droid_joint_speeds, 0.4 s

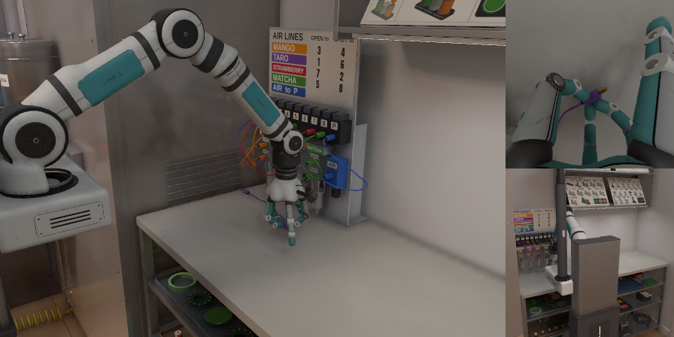R joints 5 53 85 0 42 -136, 663 -48 30, 0 0 -100, -67 75 0, 11, tips 0 -14 133, 105 -34 136, 7 11 133, -8 11 133, -104 -34 137. Torso joints 764. Base. Camera -90 -938 594, 55 77 -32, 81 -59 0

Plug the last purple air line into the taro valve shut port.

[0.11, -0.18, 0.36, 0.01, -0.17, -0.14, 1.00, 0.000, 0.003, -0.002, 0.008, -0.001, -0.005, -0.003, -0.005, -0.004, 0.005, -0.005, -0.004, 0.003, 0.000, 0.002, 0.000, 0.000, 0.000, 0.000]
